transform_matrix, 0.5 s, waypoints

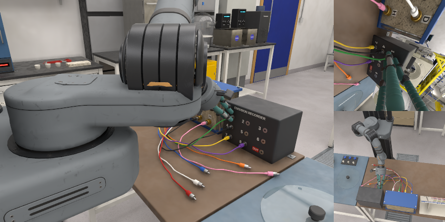R 653 180 126, 76 1 -64, 32 86 39, 21. Base. Camera -1 -369 473, 53 76 -37, 82 -57 0
matrix: -0.559 0.321 0.765 0.653 0.504 0.864 0.006 0.180 -0.659 0.388 -0.645 0.126; gripper: 0.021
base: 0.000 0.000 0.000

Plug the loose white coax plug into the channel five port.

matrix: -0.557 0.329 0.762 0.640 0.503 0.864 -0.005 0.179 -0.660 0.381 -0.647 0.134; gripper: 0.028
